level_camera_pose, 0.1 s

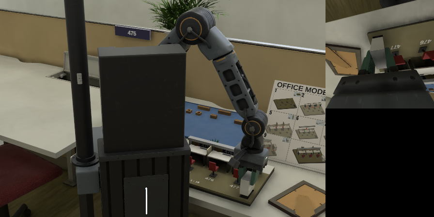R 271 735 1181, -3 100 0, -86 -2 51, 28. Base. Camera 812, 0 39 92, 100 0 0
R568684545497600500414498551028 B500500500

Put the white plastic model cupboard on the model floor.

R568686545497600500414498551022
